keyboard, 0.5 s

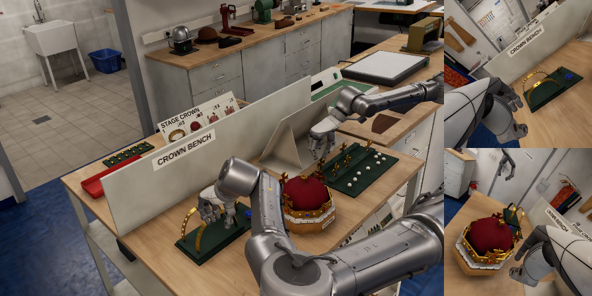R 278 765 1189, -9 99 -5, -96 -10 -25, 6, tips 16 35 134, 17 67 135, 7 47 80, -11 44 71. L -80 695 800, 0 100 0, 67 0 -74, 34, tips 14 -26 134, 25 -75 135, 7 -75 135, -11 -76 131. Base. Camera 1797, -6 50 86, 99 11 0

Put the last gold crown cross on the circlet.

R> d10 f16 w40 e20 l1
